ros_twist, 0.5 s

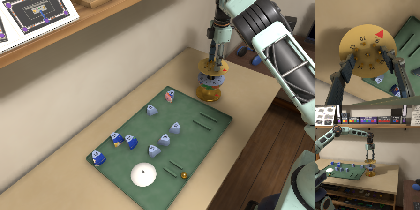R 541 -392 197, 0 0 -100, -75 66 0, 65. Base. Camera 198 425 791, 45 -53 -72, -78 -63 -3

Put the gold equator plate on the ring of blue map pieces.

twist: {linear: {x: 0.001, y: -0.002, z: -0.027}, angular: {x: 0.00, y: 0.00, z: 0.00}}
gripper: {position: 0.050}
cmd_vel: {linear: {x: 0.000, y: 0.000}, angular: {z: 0.000}}
